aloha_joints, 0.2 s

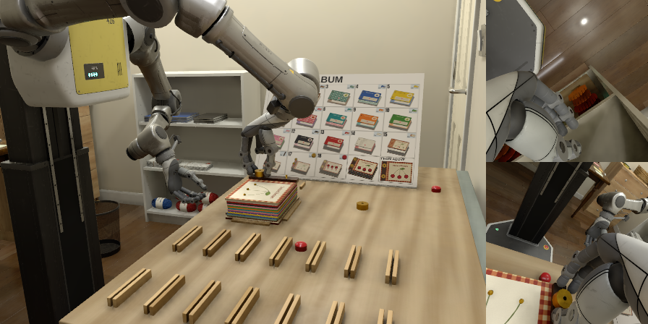R joints 94 28 -126 65 -21 73 42, 577 -46 922, 0 1 -100, -93 36 0, 27, tips 15 29 134, 26 72 136, 7 73 135, -11 44 71. L joints -14 51 -75 129 -35 -71 -93, 275 232 752, 94 0 -34, 34 1 94, 14, tips 16 -36 134, 25 -66 136, 6 -66 135, -11 -67 131. Torso joints 768. Base. Camera 915 -982 1198, -36 90 -25, 93 37 -4
[-0.240, 0.893, -1.309, 2.245, -0.619, -1.240, -1.618, 0.14, 0.016, -0.036, 0.134, 0.025, -0.066, 0.136, 0.006, -0.066, 0.135, -0.011, -0.067, 0.131, 1.648, 0.488, -2.195, 1.131, -0.358, 1.266, 0.742, 0.27, 0.015, 0.029, 0.134, 0.026, 0.072, 0.136, 0.007, 0.073, 0.135, -0.011, 0.044, 0.071, 0.768, 0.000, 0.000, 0.000]

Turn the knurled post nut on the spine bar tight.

[-0.240, 0.892, -1.309, 2.245, -0.620, -1.240, -1.619, 0.14, 0.016, -0.036, 0.134, 0.025, -0.066, 0.136, 0.006, -0.066, 0.135, -0.011, -0.067, 0.132, 1.658, 0.401, -2.207, 1.028, -0.443, 1.422, 0.564, 0.27, 0.015, 0.029, 0.134, 0.026, 0.072, 0.136, 0.007, 0.072, 0.135, -0.011, 0.043, 0.070, 0.768, 0.000, 0.000, 0.000]
